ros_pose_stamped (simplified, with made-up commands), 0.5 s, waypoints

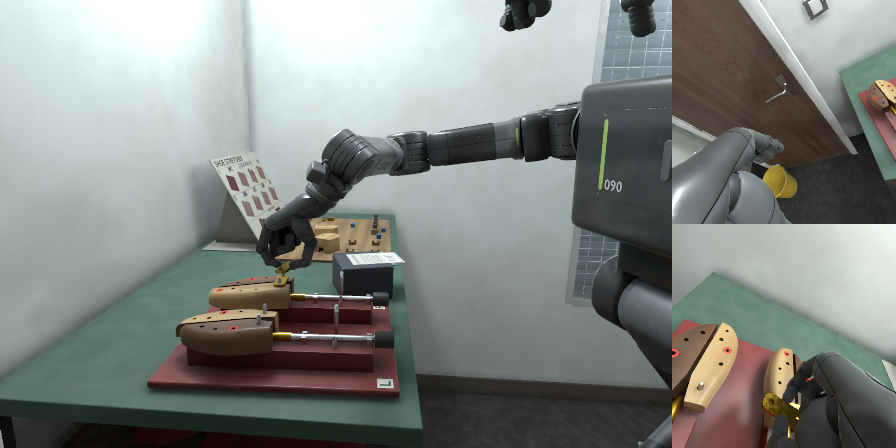R 579 -167 118, 4 10 -99, 88 -47 -1, 7, tips 18 31 107, 18 61 108, 6 45 63, -10 43 56, -22 42 51. L 358 224 444, 0 0 -100, -100 -10 0, 96, tips 15 12 123, 21 -106 124, 4 -106 125, -13 -107 122, -28 -104 102. Base. Camera 604 560 361, -15 -96 -22, -99 15 0
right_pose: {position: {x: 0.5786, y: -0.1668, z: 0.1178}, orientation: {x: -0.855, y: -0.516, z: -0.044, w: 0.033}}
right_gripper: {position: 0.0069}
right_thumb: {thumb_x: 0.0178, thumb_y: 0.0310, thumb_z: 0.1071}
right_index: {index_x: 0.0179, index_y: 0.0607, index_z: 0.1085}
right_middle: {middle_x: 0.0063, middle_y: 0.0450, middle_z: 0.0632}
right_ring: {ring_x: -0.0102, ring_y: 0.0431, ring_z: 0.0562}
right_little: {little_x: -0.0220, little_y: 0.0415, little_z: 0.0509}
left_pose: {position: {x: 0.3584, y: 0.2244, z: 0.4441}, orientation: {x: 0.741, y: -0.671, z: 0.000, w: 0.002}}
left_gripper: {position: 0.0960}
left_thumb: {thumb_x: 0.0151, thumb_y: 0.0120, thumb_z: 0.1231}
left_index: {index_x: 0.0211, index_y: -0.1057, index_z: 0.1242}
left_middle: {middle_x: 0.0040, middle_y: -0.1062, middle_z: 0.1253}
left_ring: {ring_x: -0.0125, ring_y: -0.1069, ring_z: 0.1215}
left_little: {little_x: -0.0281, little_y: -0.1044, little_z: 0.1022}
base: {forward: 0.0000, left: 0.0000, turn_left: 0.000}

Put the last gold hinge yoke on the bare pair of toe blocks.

right_pose: {position: {x: 0.6190, y: -0.0631, z: 0.1060}, orientation: {x: -0.782, y: -0.620, z: -0.051, w: 0.044}}
right_gripper: {position: 0.0000}
right_thumb: {thumb_x: 0.0170, thumb_y: 0.0410, thumb_z: 0.1021}
right_index: {index_x: 0.0199, index_y: 0.0501, index_z: 0.1030}
right_middle: {middle_x: 0.0063, middle_y: 0.0451, middle_z: 0.0631}
right_ring: {ring_x: -0.0104, ring_y: 0.0433, ring_z: 0.0562}
right_little: {little_x: -0.0213, little_y: 0.0415, little_z: 0.0517}
left_pose: {position: {x: 0.3586, y: 0.2256, z: 0.4436}, orientation: {x: 0.737, y: -0.676, z: 0.002, w: 0.002}}
base: {forward: 0.0002, left: -0.0003, turn_left: 0.000}
